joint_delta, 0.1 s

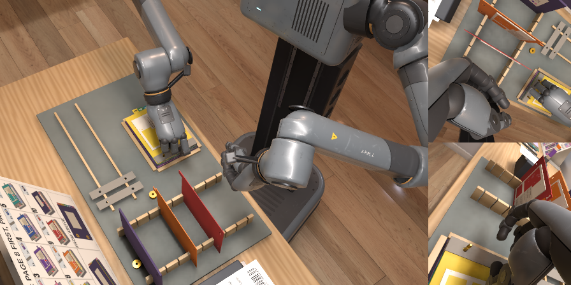R joints 14 63 -53 132 44 -46 3, 398 -99 60, 0 0 -100, 46 89 0, 17, tips 17 23 108, 26 70 109, 6 44 75, -13 40 66. L joints 30 57 -23 125 99 -91 111, 432 85 257, -50 -79 -36, -34 -20 92, 5, tips 17 -36 124, 24 -58 124, 6 -58 124, -14 -58 121. Torso joints 730. Camera 903 357 1091, -47 -31 -83, -63 77 6

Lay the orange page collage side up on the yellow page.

R509516514523519485510501t500500500i500500500m500500500r500500500 Lt501499500i500501500m500500500r500500500
